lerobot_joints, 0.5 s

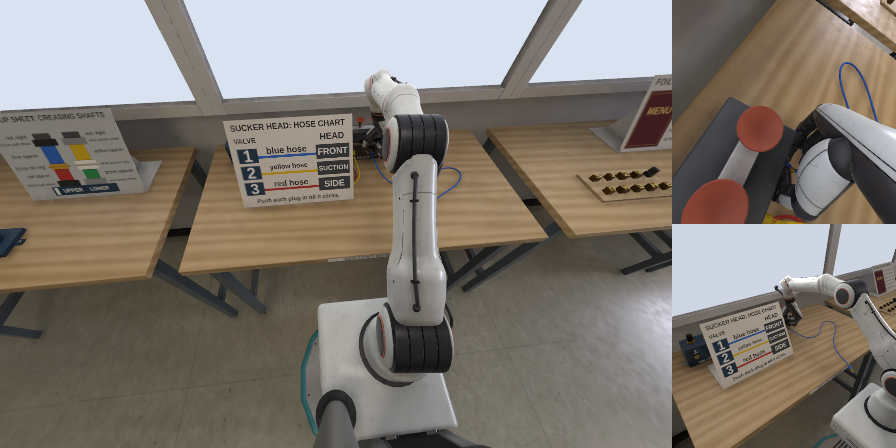R joints 5 48 60 -36 83 71, 786 -74 882, 9 43 -90, -8 -90 -44, 0, tips 23 52 154, 26 78 157, 9 64 89, -14 61 80, -31 59 72. Torso joints 463. Base. Camera 14 149 1518, 56 -5 -83, -10 -100 0
{"j1.pos": 5.2, "j2.pos": 47.9, "j3.pos": 59.6, "j4.pos": -35.7, "j5.pos": 83.2, "j6.pos": 71.5, "grip.pos": 0, "thumb_x.pos": 22.5, "thumb_y.pos": 51.9, "thumb_z.pos": 153.6, "index_x.pos": 26.3, "index_y.pos": 78.5, "index_z.pos": 156.6, "middle_x.pos": 9.1, "middle_y.pos": 64.1, "middle_z.pos": 89.3, "ring_x.pos": -14.4, "ring_y.pos": 60.6, "ring_z.pos": 79.6, "little_x.pos": -30.9, "little_y.pos": 59.1, "little_z.pos": 72.4, "t1.pos": 463.2, "forward.pos": 0.0, "left.pos": 0.0, "turn_left.pos": 0.0}

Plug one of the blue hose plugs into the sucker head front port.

{"j1.pos": 5.2, "j2.pos": 47.1, "j3.pos": 61.0, "j4.pos": -35.4, "j5.pos": 82.4, "j6.pos": 71.3, "grip.pos": 0, "thumb_x.pos": 24.5, "thumb_y.pos": 59.4, "thumb_z.pos": 150.9, "index_x.pos": 27.4, "index_y.pos": 70.1, "index_z.pos": 152.5, "middle_x.pos": 9.1, "middle_y.pos": 63.5, "middle_z.pos": 89.6, "ring_x.pos": -14.6, "ring_y.pos": 61.1, "ring_z.pos": 79.0, "little_x.pos": -30.1, "little_y.pos": 58.8, "little_z.pos": 73.0, "t1.pos": 463.2, "forward.pos": 0.0, "left.pos": 0.0, "turn_left.pos": 0.0}
